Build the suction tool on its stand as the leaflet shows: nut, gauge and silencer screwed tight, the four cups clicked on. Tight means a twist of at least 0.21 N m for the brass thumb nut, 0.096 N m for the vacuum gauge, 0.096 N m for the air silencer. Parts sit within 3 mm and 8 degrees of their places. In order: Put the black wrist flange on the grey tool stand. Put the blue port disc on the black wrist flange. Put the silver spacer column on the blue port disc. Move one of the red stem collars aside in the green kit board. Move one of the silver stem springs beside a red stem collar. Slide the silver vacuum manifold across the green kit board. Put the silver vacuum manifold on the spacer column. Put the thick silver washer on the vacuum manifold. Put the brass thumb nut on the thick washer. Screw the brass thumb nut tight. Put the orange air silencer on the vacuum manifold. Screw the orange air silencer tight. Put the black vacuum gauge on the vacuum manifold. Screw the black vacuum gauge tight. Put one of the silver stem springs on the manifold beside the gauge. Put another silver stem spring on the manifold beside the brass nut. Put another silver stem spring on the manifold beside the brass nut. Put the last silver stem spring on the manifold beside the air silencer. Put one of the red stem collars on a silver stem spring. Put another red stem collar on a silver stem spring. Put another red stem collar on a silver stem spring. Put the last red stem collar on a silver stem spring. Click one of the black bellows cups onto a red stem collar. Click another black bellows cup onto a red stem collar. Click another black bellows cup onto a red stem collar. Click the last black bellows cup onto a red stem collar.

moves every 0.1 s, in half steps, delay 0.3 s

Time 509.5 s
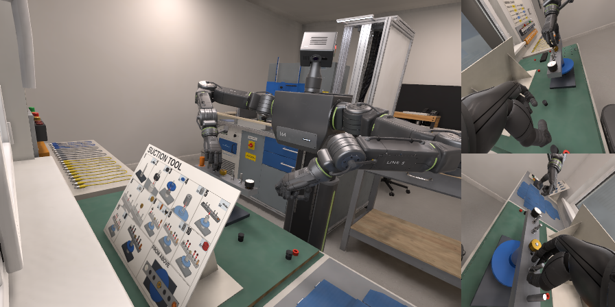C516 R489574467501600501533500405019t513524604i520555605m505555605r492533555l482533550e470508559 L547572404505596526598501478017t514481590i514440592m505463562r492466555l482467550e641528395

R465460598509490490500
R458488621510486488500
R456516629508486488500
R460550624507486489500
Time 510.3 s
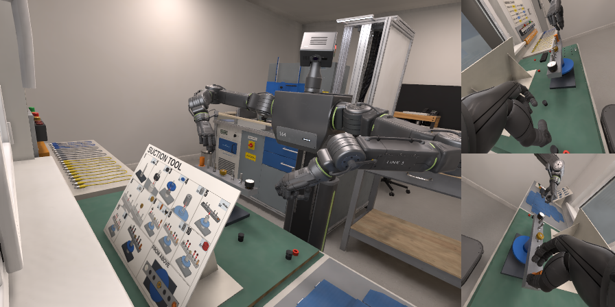C516 R481564491508600506541502409022t513522604i520556605m505557605r492533555l482533550e478512582 L547572404505596526598501478017t514481590i514440592m505463562r492466555l482467550e641528395

R468618580502494494500
R473602569501494496500
R479582554501496496500
R491558533
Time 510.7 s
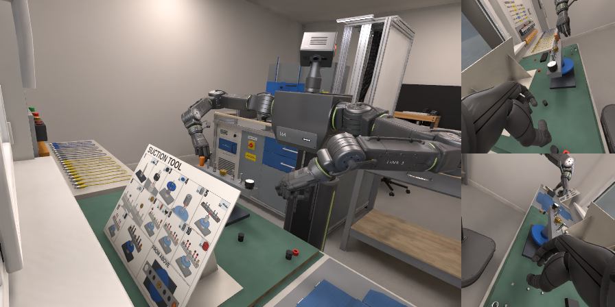C516 R475581507513599508546501411022t513522604i520556605m505557605r492533555l482533550e483518590 L547572404505596526598501478017t514481590i514440592m505463562r492466555l482467550e641528395

R499542518
R502524507
hold
hold
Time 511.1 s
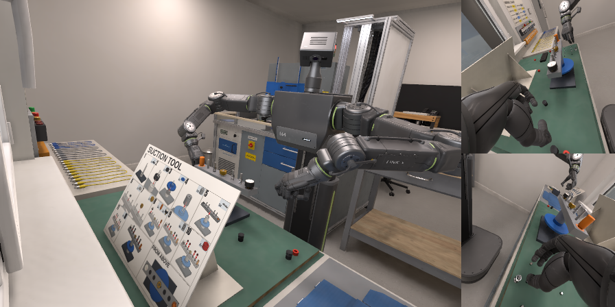C516 R471596516516598508548499413022t513522604i520556605m505557605r492533555l482533550e483521590 L547572404505596526598501478017t514481590i514440592m505463562r492466555l482467550e641528395

hold
hold
hold
hold
R502498499
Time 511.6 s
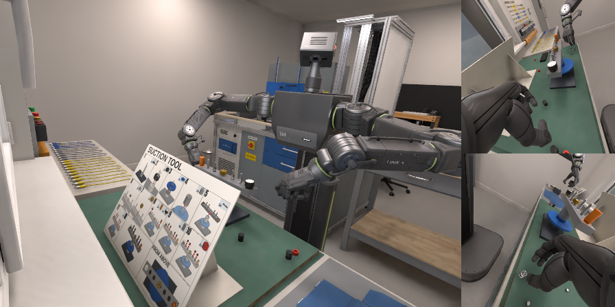C516 R471599517516598509549500413022t513522604i520556605m505557605r492533555l482533550e483521589 L547572404505596526598501478017t514481590i514440592m505463562r492466555l482467550e641528395

hold
hold
R502498501
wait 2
R503516503
R505532505
R508546508
R508546508
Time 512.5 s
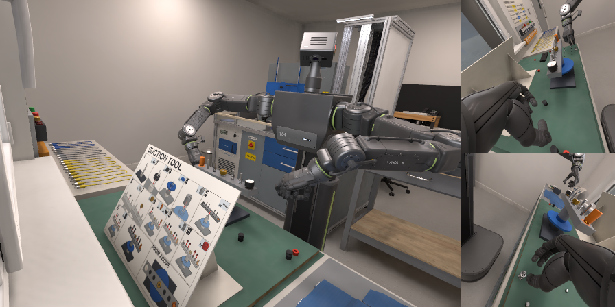C516 R471599517516598509549500413022t513522604i520556605m505557605r492533555l482533550e483521589 L547572404505596526598501478017t514481590i514440592m505463562r492466555l482467550e641528395

R507538506
R505526504
R504518501
R504514501
